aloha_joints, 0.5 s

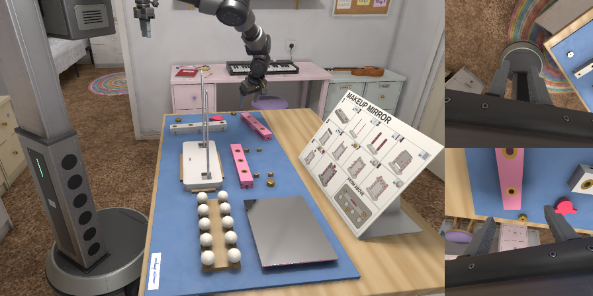R joints 71 60 -113 68 -32 21 40, 527 -510 918, 23 33 -91, -91 42 -8, 75. L joints 116 2 -120 102 -56 19 -4, 486 38 1168, 0 0 -100, -22 -98 0, 30. Torso joints 920. Base. Camera -623 -1090 1386, 74 46 -48, 53 -85 0
[2.018, 0.029, -2.103, 1.773, -0.981, 0.340, -0.069, 0.27, 1.237, 1.041, -1.967, 1.184, -0.551, 0.359, 0.693, 0.68, 0.920, 0.000, 0.000, 0.000]

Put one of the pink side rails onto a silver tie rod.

[2.018, 0.030, -2.104, 1.773, -0.981, 0.340, -0.070, 0.27, 1.001, 1.038, -1.853, 0.935, -0.375, 0.573, 0.834, 0.68, 0.921, 0.000, 0.000, 0.000]
